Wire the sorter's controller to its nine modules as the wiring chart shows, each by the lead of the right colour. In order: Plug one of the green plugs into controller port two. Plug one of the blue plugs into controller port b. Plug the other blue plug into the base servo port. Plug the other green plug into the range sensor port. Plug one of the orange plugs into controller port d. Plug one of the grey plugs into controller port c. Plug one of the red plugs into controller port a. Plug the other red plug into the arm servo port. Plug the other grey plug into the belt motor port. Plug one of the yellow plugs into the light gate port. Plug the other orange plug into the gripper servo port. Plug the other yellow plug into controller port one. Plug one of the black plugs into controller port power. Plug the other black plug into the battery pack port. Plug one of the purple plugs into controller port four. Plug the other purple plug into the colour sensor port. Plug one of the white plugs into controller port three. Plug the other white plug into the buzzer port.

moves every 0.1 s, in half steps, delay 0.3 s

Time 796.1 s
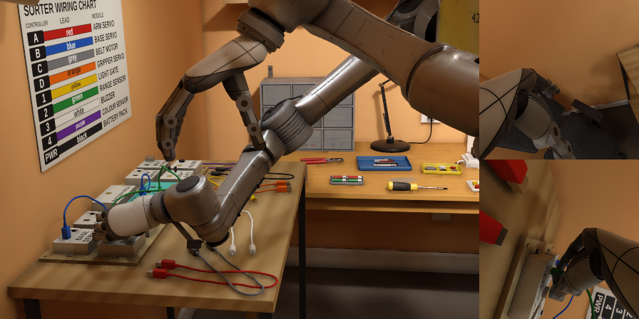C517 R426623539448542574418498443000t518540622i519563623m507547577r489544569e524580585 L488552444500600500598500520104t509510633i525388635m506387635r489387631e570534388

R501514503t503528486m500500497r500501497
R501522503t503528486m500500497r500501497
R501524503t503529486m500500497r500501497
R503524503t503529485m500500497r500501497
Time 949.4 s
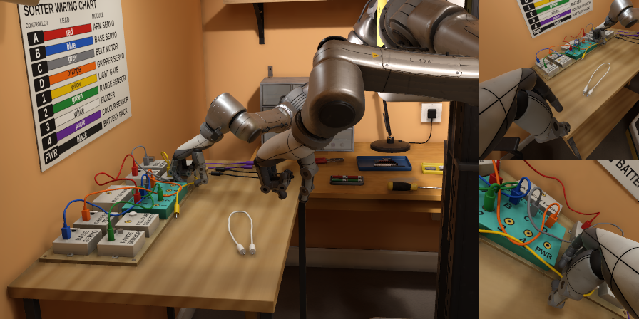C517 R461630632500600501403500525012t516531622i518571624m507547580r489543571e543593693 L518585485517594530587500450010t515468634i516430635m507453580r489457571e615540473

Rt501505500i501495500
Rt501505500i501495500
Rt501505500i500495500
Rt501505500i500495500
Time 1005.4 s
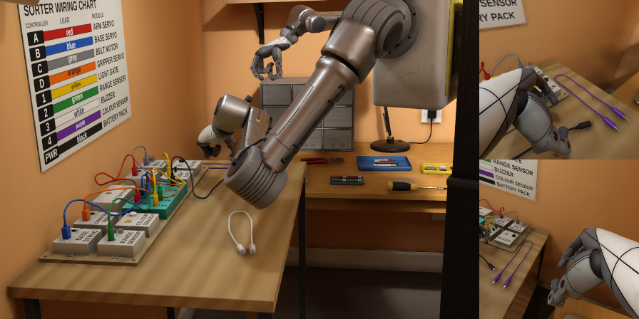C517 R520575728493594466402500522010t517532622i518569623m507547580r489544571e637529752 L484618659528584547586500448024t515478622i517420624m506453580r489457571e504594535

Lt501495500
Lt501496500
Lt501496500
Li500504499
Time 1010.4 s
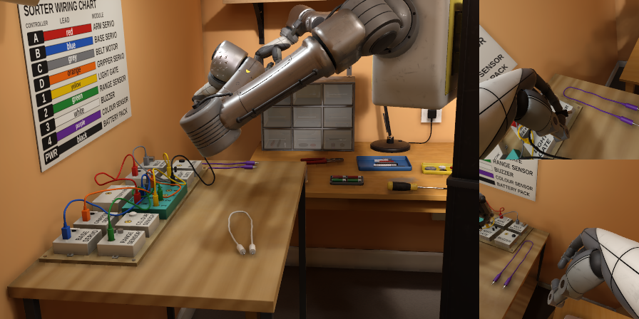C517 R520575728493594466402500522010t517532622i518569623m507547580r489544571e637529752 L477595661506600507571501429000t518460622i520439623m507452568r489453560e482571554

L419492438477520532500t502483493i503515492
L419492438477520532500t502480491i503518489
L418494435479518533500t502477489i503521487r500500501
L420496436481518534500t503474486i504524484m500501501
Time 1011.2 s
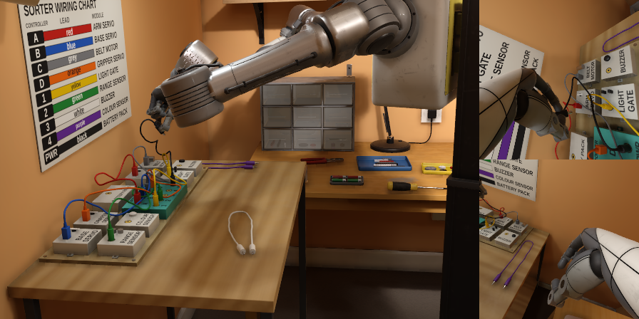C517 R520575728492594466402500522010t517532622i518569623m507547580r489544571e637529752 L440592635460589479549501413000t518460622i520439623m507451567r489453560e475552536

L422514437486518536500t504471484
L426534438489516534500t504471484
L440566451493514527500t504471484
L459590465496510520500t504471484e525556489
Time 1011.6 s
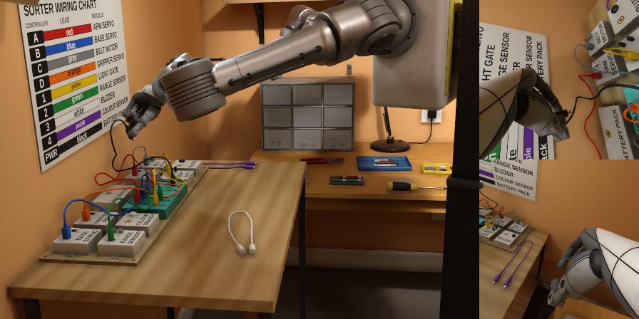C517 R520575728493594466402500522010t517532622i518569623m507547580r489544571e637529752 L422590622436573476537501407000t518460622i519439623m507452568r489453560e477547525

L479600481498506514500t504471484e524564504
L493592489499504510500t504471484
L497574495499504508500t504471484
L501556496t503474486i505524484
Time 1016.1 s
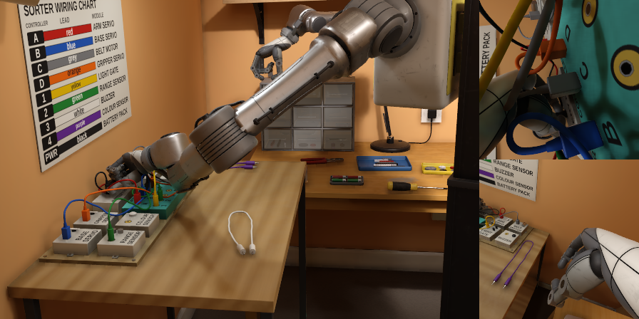C517 R520575728492594466402500522010t517532622i518569623m507547580r489544571e637529752 L409624612417552479525502403000t518462621i519440622m507452570r489455563e489571522

Lt500502500i498488503m500500502
Li498489504m500500502
L506500502t500499500i498491504m500500502
L517484506m500500502
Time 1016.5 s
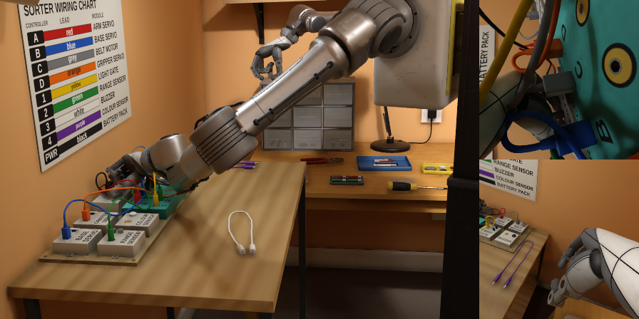C517 R520575728492594466402500522010t517532622i518569623m507547580r489544571e637529752 L409625612417552480525502403010t516469622i519434621m507453575r489457571e489571522

L525458506t500499500m500500502e490478492
L529424507i500502499m500500503e482458486
L527406502i501506498m500500502e480450485
L520408502e481452487
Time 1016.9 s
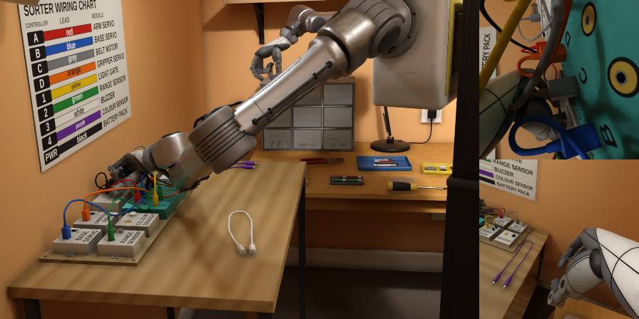C517 R519575728493594466402500522010t517532622i518569623m507547580r489544571e637529752 L411623613417552480525502403014t516469622i517424626m507453578r489457571e489570522

L514424502e484458493
L508442502
L504462499i500501500
L503480499
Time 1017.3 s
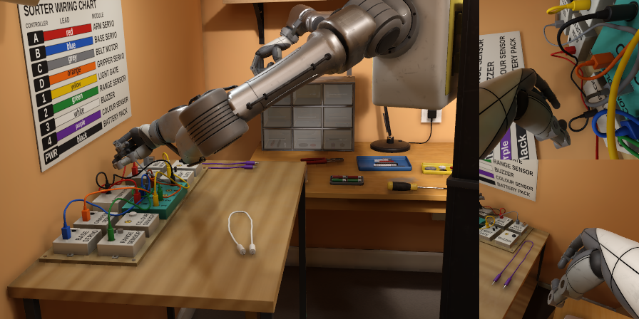C517 R520575728492594466402500522010t517532622i518569623m507547580r489544571e637529752 L416606614417552480525502403011t517468622i518429624m507453580r489457571e486561518

hold
hold
hold
hold
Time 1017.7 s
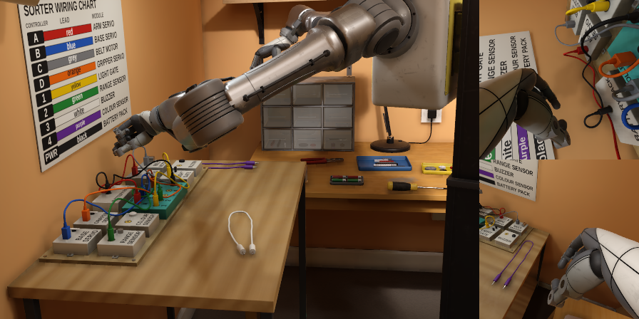C517 R520575728493594466402500522010t517532622i518569623m507547580r489544571e637529752 L416600614417552479525502403011t517468622i518430624m507453580r489457571e484556517

hold
L503500499
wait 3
Le505518504
L502498501e520548502
Le534574507
Le542586512
Le547588517
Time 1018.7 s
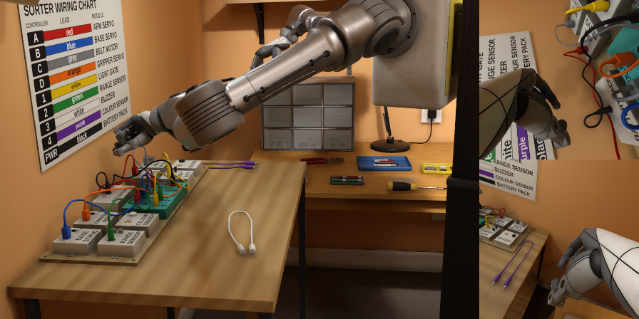C517 R520575728493594466402500522010t517532622i518569623m507547580r489544571e637529752 L416600614417552479526502403011t517468622i518430624m507453580r489457571e484557517

Le549588524
Le552586534
Le554584541
Le545564538
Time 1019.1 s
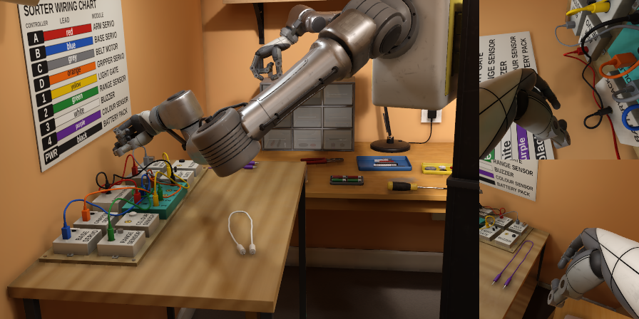C517 R520575728493594466402500522010t517532622i518569623m507547580r489544571e637529752 L416600614417552479525502403011t517468622i518430624m507453580r489457571e492573518

L503500497
hold
hold
hold
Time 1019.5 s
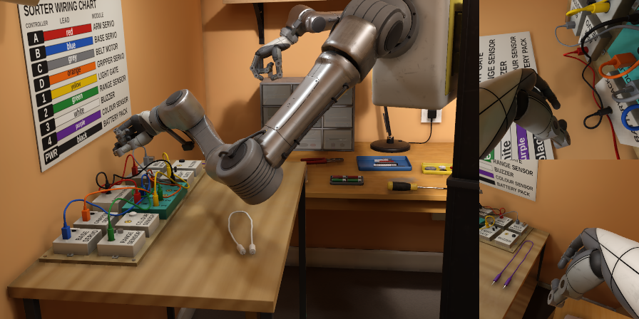C517 R520575728493594466402500522010t517532622i518569623m507547580r489544571e637529752 L416600614417552480525502403011t517468622i518430624m507453580r489457571e502588525

L503470503503502490500
L511442510506506481500
L534432532507510471500
L558446555508512463500
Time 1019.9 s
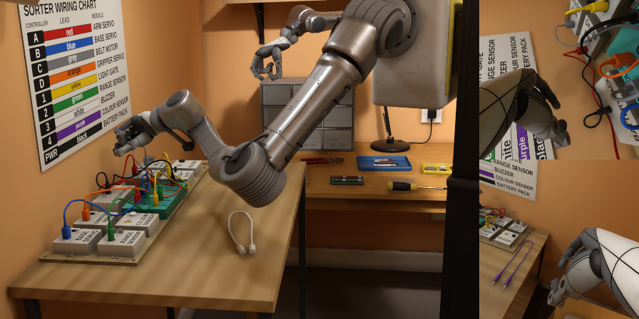C517 R520575728493594466402500522010t517532622i518569623m507547580r489544571e637529752 L417600614417552479525502403011t517468622i518430624m507453580r489457571e503589525

L573462572507512460500
L578480578505512458500
L580490579505512458500
L580492579505512458500
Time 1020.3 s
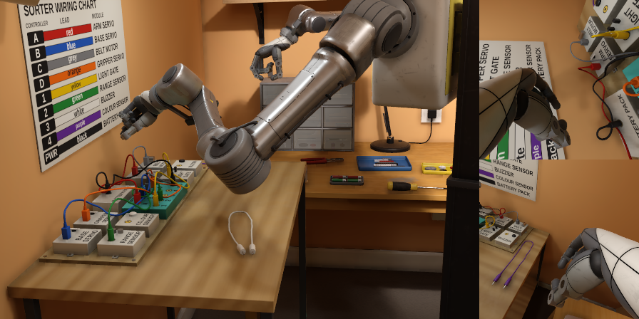C517 R520575728493594466402500522010t517532622i518569623m507547580r489544571e637529752 L423589621427567487520503402010t517468622i518430624m507453580r489457571e495581526

L580492579505512458500
L577492580505512458500
L577494580504510457500e488500582
L577494580502510456500e493500586
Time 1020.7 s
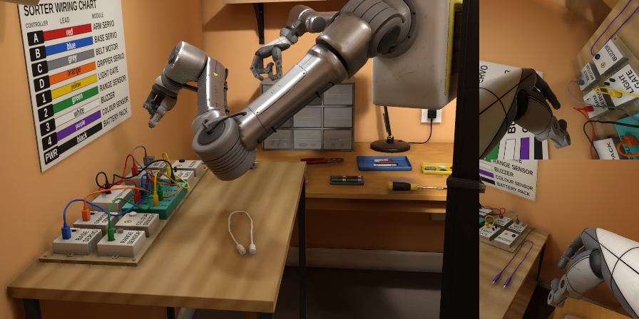C517 R520575728493594466402500522010t517532622i518569623m507547580r489544571e637529752 L440587637448585495512501401010t517468622i518430624m507453580r489457571e489579538

L577496580502512456500
L577498580503512459500
L576508577501512458500
L572522576499512458500
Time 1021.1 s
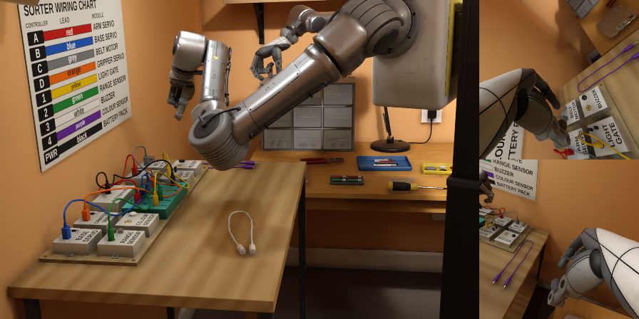C517 R520575728493594466402500522010t517532622i518569623m507547580r489544571e637529752 L457587654475597499505501400010t517468622i518430624m507453580r489457571e486578554

L562548567499510458500
L553574557499510458500
L537594542498510460500
L526604530498510461500
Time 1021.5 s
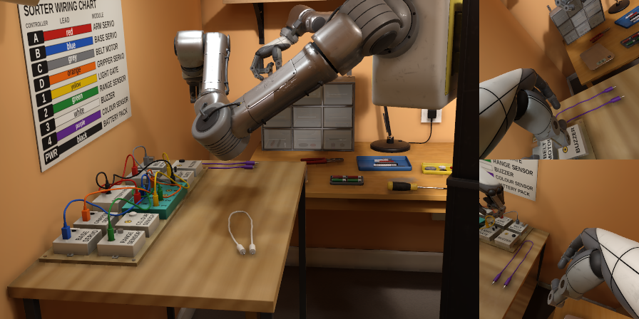C517 R520575728493594466402500522010t517532622i518569623m507547580r489544571e637529752 L473589671505600500496500400010t517468622i518430624m507453580r489457571e488578570

L518604523497510463500
L515596520497508465500
L511580516499506472500
L511560512498504480500
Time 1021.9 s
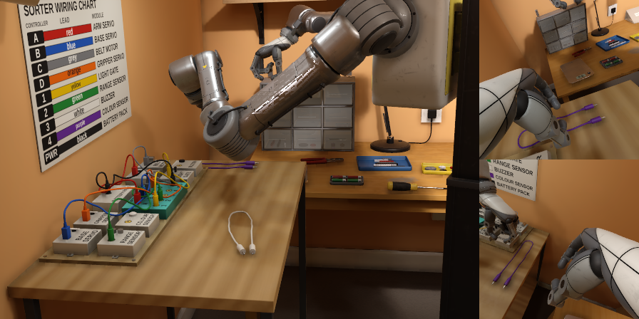C517 R520575728493594466402500522010t517532622i518569623m507547580r489544571e637529752 L483607681534594496488499401010t517468622i518430624m507453580r489457571e493582580

L505532504499502491500
L503510499
hold
hold
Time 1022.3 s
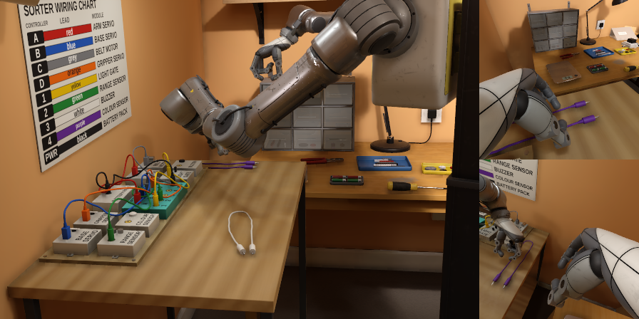C517 R520575728493594466402500522010t517532622i518569623m507547580r489544571e637529752 L486623685551585491483500401010t517468622i518430624m507453580r489457571e497583589

hold
hold
L499498496
hold
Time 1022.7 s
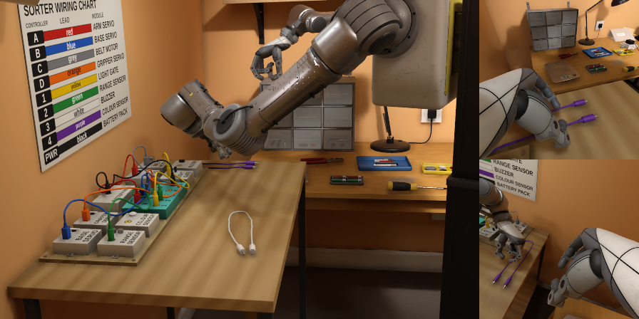C517 R520575728493594466402500522010t517532622i518569623m507547580r489544571e637529752 L487625685553584491483500401010t517468622i518430624m507453580r489457571e498583590

hold
L501496496
hold
hold
L533506490514500496500
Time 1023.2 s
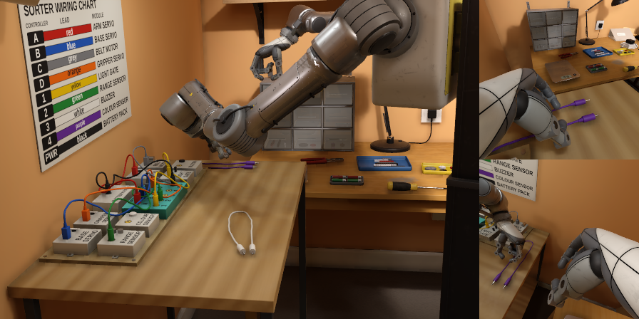C517 R520575728493594466402500522010t517532622i518569623m507547580r489544571e637529752 L487625685553584491483500401010t517468622i518430624m507453580r489457571e498583590

L562514483525500494500
L573526477527500494500
L562530483523500495500
L542536488514500496500
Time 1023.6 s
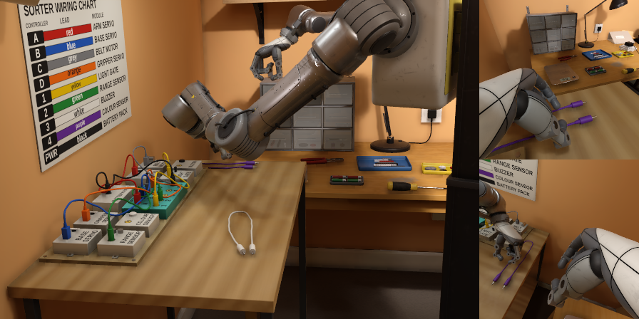C517 R520575728493594466402500522010t517532622i518569623m507547580r489544571e637529752 L491626684554584495483506402010t517468622i518430624m507453580r489457571e499585588

L521532494
L505518497
L501506496
L500500494496500501500
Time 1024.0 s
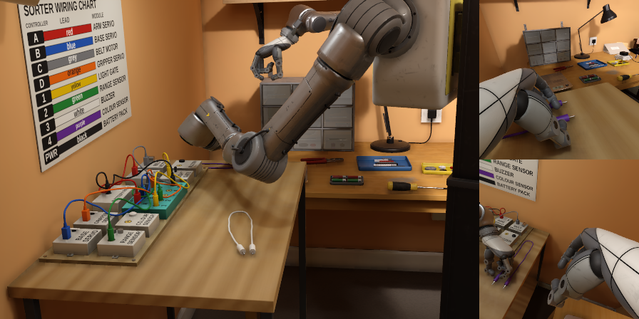C517 R520575728492594466402500522010t517532622i518569623m507547580r489544571e637529752 L502632682556582507483519403010t517468622i518430624m507453580r489457571e508597578

L500500494491500501500
L500502494484500503500
L502502494480500504500
L501502496478500503500t499502501
